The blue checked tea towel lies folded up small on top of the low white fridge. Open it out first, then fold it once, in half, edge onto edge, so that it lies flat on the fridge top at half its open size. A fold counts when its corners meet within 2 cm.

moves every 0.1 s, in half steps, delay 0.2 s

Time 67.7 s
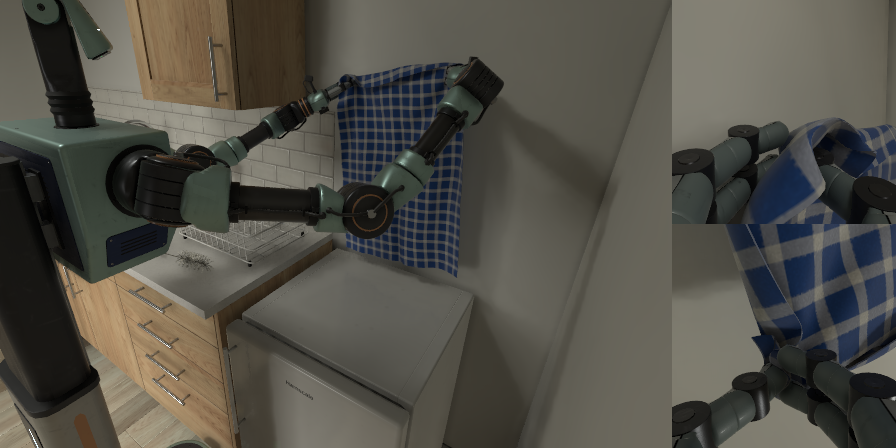C526 R573510482520495598402494520000t500494646i512504648m488504647e506565398 L508517544588453507504493400000t500506647i512495647m488494648e396569493

hold
hold
hold
hold
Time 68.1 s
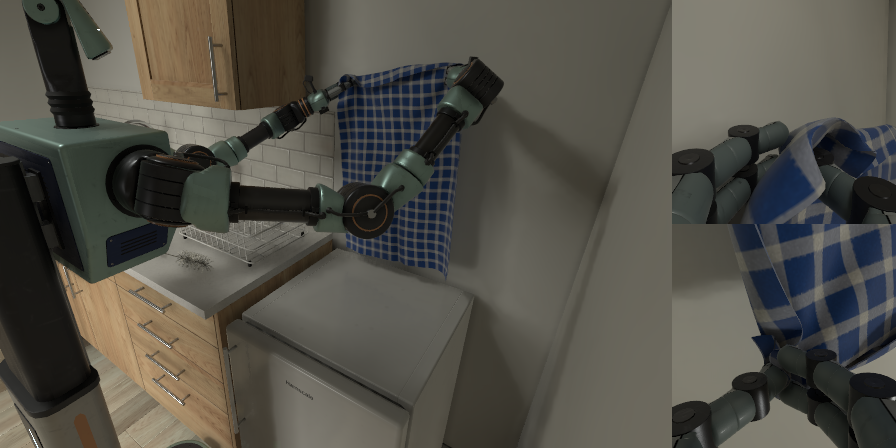C526 R573510482520495598402494520000t500494646i512504648m488504647e506565398 L508517544588453507504493400000t500506647i512495647m488494648e396569493

hold
hold
hold
hold
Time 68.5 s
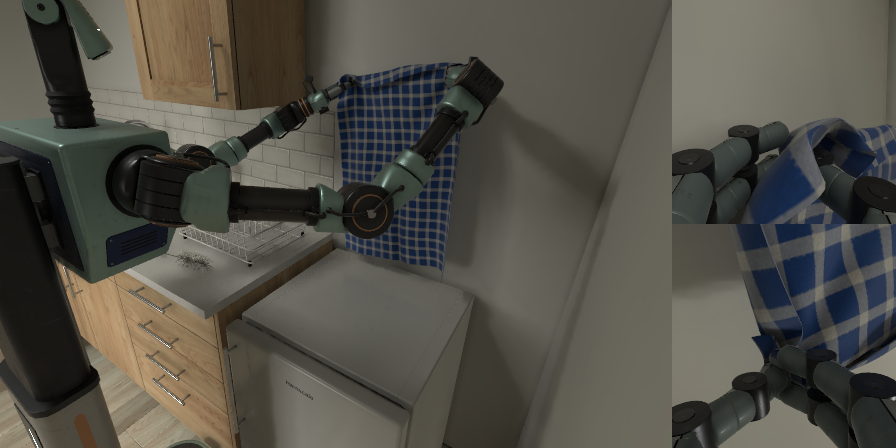C526 R573510482520495598402494520000t500494646i512504648m488504647e506565398 L508517544588453507504493400000t500506647i512495647m488494648e396569493

hold
hold
hold
hold
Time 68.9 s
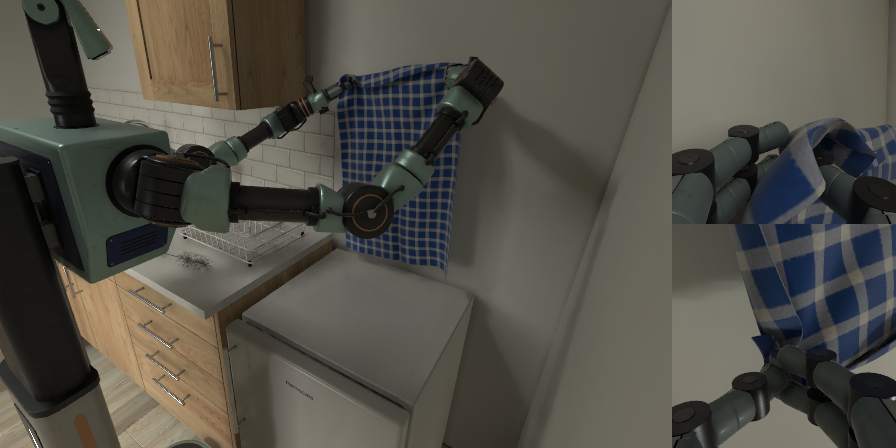C526 R573510482520495598402494520000t500494646i512504648m488504647e506565398 L508517544588453507504493400000t500506647i512495647m488494648e396569493

hold
hold
hold
hold
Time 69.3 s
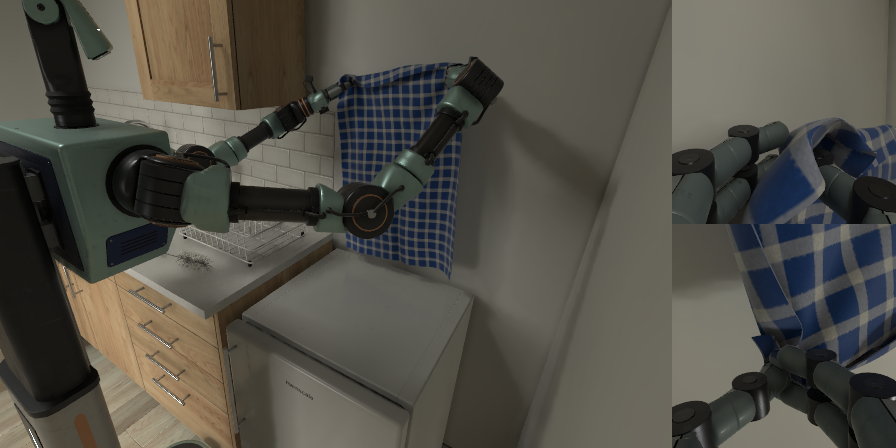C526 R573510482520495598402494520000t500494646i512504648m488504647e506565398 L508517544588453507504493400000t500506647i512495647m488494648e396569493

hold
hold
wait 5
R485504482497496499500 L483510482499508498500
R476514466492492496500 L473524469499518498500
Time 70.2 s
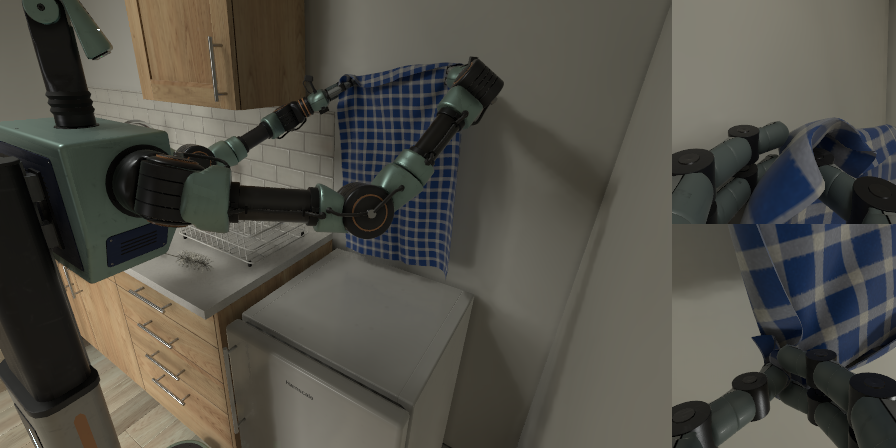C526 R573510482520495598402494520000t500494646i512504648m488504647e506565398 L508517544588453507504493400000t500506647i512495647m488494648e396569493

R470518457490488497500 L468530462501522497500
R468520456490488497500 L465528459503524497500
R464532451486484496500 L459534455506528500500
R460548446482480496500 L451542451514530504500
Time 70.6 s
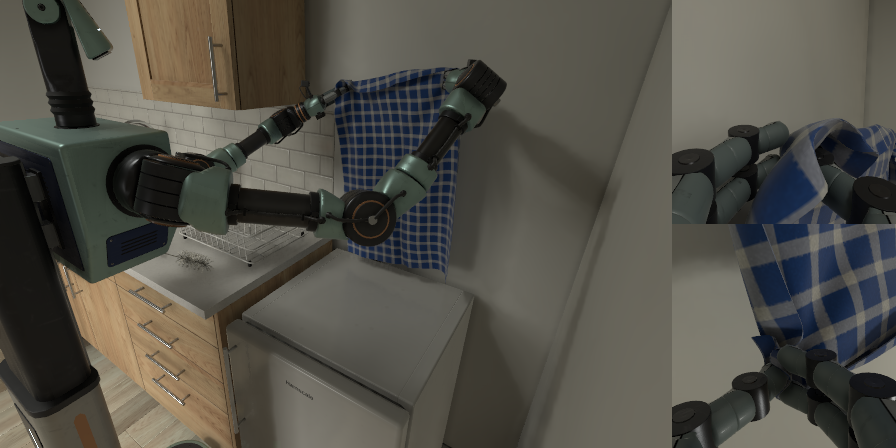C526 R569513477516499599401497516000t500494646i512504648m488504647e507567392 L505521539588453498494493400000t500506647i512495647m488494648e395576492

R458562447477478495500 L450556452518530509500
R459570455476478498500 L452564459518526515500
R457578460477476500500 L453574468515522520500
R455582462477476501500 L452576472514520523500
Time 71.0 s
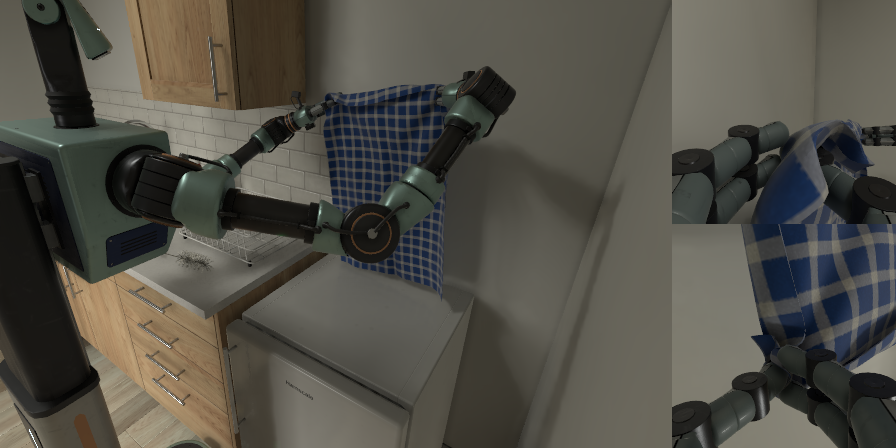C526 R562523466504511599400500504000t500493646i512504648m488504647e507569379 L497531529587456477475500403000t500506647i512495647m488494648e391585492

R453578463475476502500 L449574469512518521500
R448572461475474500500 L446570466511518520500
R445566458475474500500 L445566462510520518500
R443566456475472502500 L442562461508520518500
